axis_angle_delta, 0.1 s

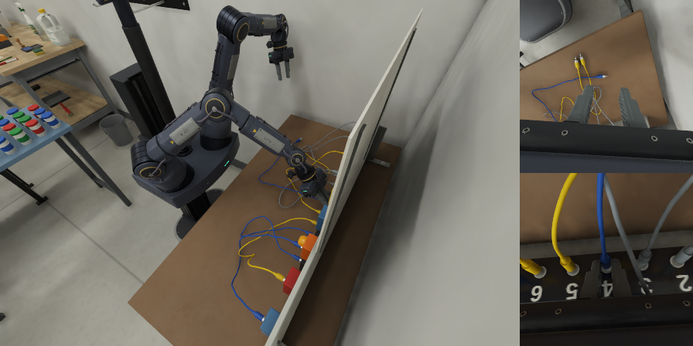R 661 69 888, 64 -1 -77, 1 100 0, 12. L 235 518 1083, 25 -14 -96, 50 86 0, 34. Base. Camera 753 -469 1652, -39 53 -76, 85 53 -6

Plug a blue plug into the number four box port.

right position: -0.1 0.0 0.1; rotation: 0.01 0.99 0.13 0.2; gripper: 0.0
